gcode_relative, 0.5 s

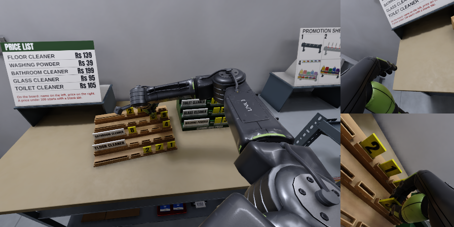R 577 -291 113, -7 -33 -94, 93 -36 6, 1, tips 15 39 124, 24 56 125, 7 56 125, -10 40 64, -21 39 58. L 450 276 335, 0 0 -100, -100 0 0, 96, tips 15 12 123, 21 -106 124, 4 -106 125, -13 -107 122, -28 -104 102. Base. Head -36 40. Camera 92 -49 569, 62 -45 -64, -59 -81 0

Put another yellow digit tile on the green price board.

T1 G91 G1 X-9.7 Y-34.9 Z69.1 A-0.1 B0.0 C-1.6 S0.0
T1 M100 (index) -0.4 -2.4 0.4
T1 M100 (middle) -0.4 -1.1 0.0
T1 M100 (ring) -0.9 0.0 -4.4
T1 M100 (little) 0.7 0.4 -2.6
